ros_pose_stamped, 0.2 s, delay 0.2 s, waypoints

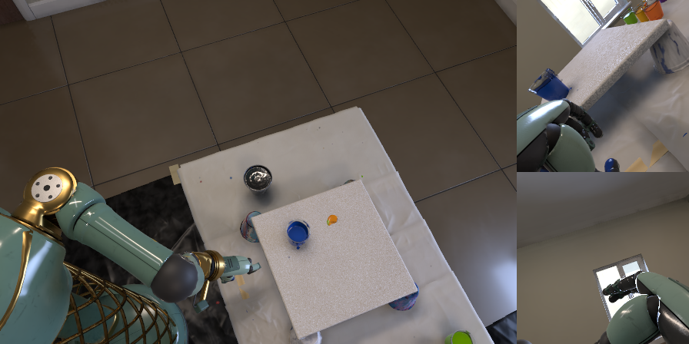R 338 -95 484, -7 98 -18, 90 14 42, 81, tips 13 -10 103, 18 89 104, 3 89 105. L 353 258 65, 7 0 -100, -72 -69 -5, 18, tips 14 -17 90, 14 -60 91, 5 -36 62. Camera 466 76 1112, -16 39 -91, 92 40 1
right_pose: {position: {x: 0.3384, y: -0.0950, z: 0.4839}, orientation: {x: -0.387, y: -0.663, z: -0.530, w: 0.360}}
right_gripper: {position: 0.0806}
right_thumb: {thumb_x: 0.0126, thumb_y: -0.0102, thumb_z: 0.1033}
right_index: {index_x: 0.0178, index_y: 0.0890, index_z: 0.1043}
right_middle: {middle_x: 0.0034, middle_y: 0.0895, middle_z: 0.1053}
left_pose: {position: {x: 0.3531, y: 0.2582, z: 0.0646}, orientation: {x: -0.918, y: 0.394, z: -0.035, w: 0.014}}
left_gripper: {position: 0.0184}
left_thumb: {thumb_x: 0.0138, thumb_y: -0.0170, thumb_z: 0.0902}
left_index: {index_x: 0.0139, index_y: -0.0599, index_z: 0.0914}
left_middle: {middle_x: 0.0053, middle_y: -0.0362, middle_z: 0.0624}

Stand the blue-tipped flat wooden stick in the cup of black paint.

right_pose: {position: {x: 0.3386, y: -0.0950, z: 0.4839}, orientation: {x: -0.387, y: -0.663, z: -0.530, w: 0.360}}
left_pose: {position: {x: 0.3507, y: 0.2547, z: 0.0531}, orientation: {x: -0.917, y: 0.398, z: -0.006, w: 0.004}}
left_gripper: {position: 0.0188}
left_thumb: {thumb_x: 0.0133, thumb_y: -0.0178, thumb_z: 0.0902}
left_index: {index_x: 0.0138, index_y: -0.0615, index_z: 0.0915}
left_middle: {middle_x: 0.0053, middle_y: -0.0363, middle_z: 0.0624}
